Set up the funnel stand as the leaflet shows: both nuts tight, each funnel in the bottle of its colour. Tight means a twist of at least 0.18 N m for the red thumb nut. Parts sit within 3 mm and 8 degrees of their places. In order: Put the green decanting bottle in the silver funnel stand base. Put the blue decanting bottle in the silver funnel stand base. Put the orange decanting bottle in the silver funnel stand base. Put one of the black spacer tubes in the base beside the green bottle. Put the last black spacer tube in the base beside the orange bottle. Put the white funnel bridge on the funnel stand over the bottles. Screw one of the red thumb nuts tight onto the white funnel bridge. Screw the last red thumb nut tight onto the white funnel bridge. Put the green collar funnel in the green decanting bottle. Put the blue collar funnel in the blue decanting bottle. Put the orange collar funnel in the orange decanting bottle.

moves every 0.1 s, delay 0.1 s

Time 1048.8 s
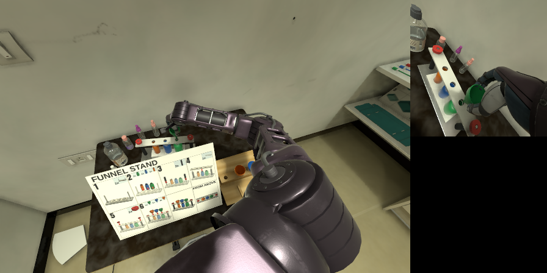C552 R465639368501600500445501583039t512514604i520565605m505566605r491536547l482535543e543593327 E458552

hold
hold
R500502498
R500504498
R499508498
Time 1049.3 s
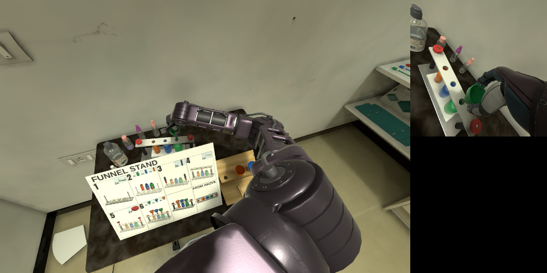C552 R465640368502600500445501583039t512514604i520565605m505566605r491536547l482535543e543593327 E458552

R499510499
R499511499
R500512499
R500512499
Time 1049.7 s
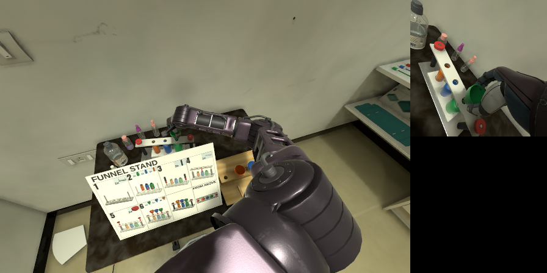C552 R465643368502600500445501583039t512514604i520565605m505566605r491536547l482535543e542594326 E458552

R500510499
R500507500
R500504499
R500503499
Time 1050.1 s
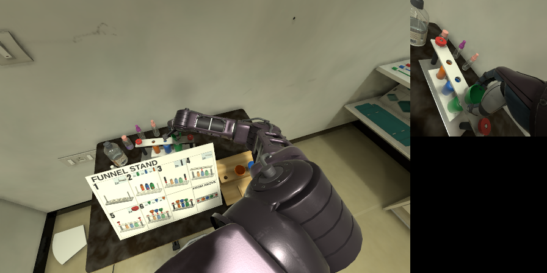C552 R465647368502600500444501583039t512514604i520565605m505566605r491536547l482535543e542596325 E458552

R500502499
hold
Rt499514497i500495499m500493499
hold
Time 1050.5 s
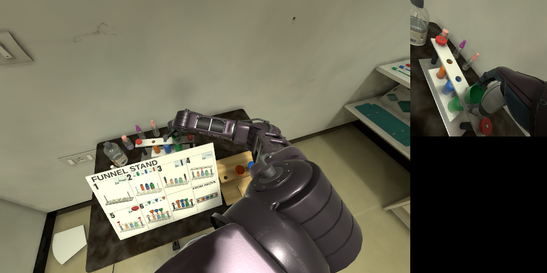C552 R465648368501600500445501583039t512514604i520565605m505566605r491536547l482535543e542596325 E458552

hold
Rt500507499i500497500m500496499
Rt501500500i499500500m500499500
Rt501497500i499502500m500502500
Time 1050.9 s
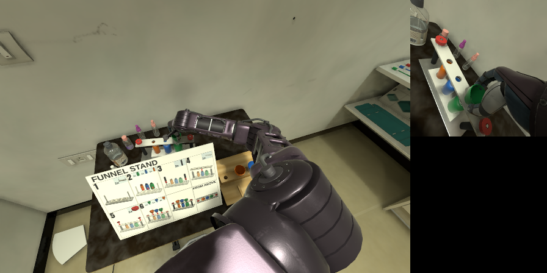C552 R465648368501600500445501583039t511514604i521565605m505567605r491536547l482535543e542596325 E458552

Rt501496500i500504500m500504500
Rt500492500i500507500m500507500r500500501l500500501
Rt500494500m500504500r500498505l501498503
Ri500503500r500499504l500499504
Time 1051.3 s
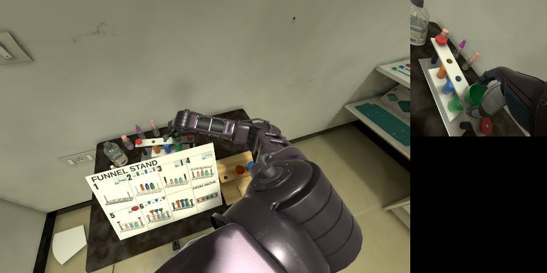C552 R465648368502600500445501583053t512507604i520572605m505573605r491535548l482534544e542596325 E458552

Rr500498504l501498503
R499498499r500500504l500499504
Rr500500504
R499494499i500501500m500501500
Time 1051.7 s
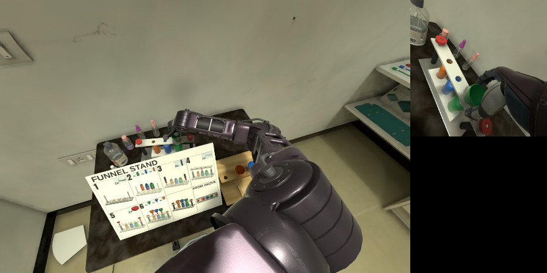C552 R465648368502600500445501583055t512506604i520572605m505573605r491534553l482533548e542596325 E458552

R500487498l501500501
R507480498
R519477496e523482505
R534479494
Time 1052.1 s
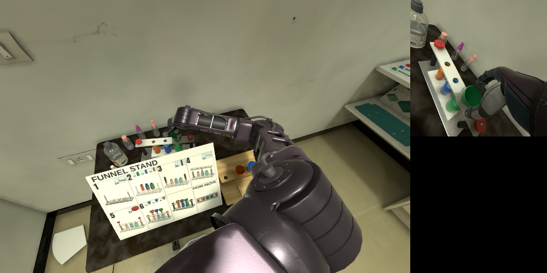C552 R468641367501600500445501583055t512506604i520573605m505574605r491534555l482532550e546593326 E458552

R545484492
R553488491500501500500
R556492490501501500500
R557495489501501500500
